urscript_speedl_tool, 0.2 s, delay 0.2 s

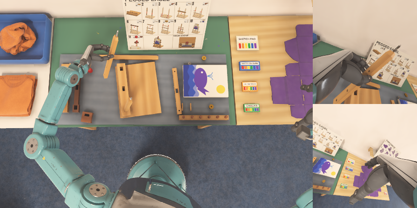R 386 557 90, 0 100 0, 37 0 93, 96, tips 15 -12 123, 21 106 124, 4 106 125. L -203 902 392, 86 46 21, 35 -24 -90, 17, tips 15 -31 125, 24 -63 126, 6 -63 125. Base. Camera 1154, 0 98 18, 100 0 0

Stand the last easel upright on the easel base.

speedl(in_tool([0.000, 0.000, 0.000, 0.00, 0.00, 0.00]), a=5) # right
rq_move(0) # right
set_thumb([0.000, 0.000, 0.000]) # right
set_index([0.000, 0.000, 0.000]) # right
set_middle([0.000, 0.000, 0.000]) # right
speedl(in_tool([0.022, 0.038, 0.090, -0.23, 0.37, 0.53]), a=5) # left
rq_move(249) # left
set_thumb([0.000, 0.000, 0.000]) # left
set_index([0.000, 0.000, 0.000]) # left
set_middle([0.000, 0.000, 0.000]) # left
set_base([0.000, 0.000, 0.00])
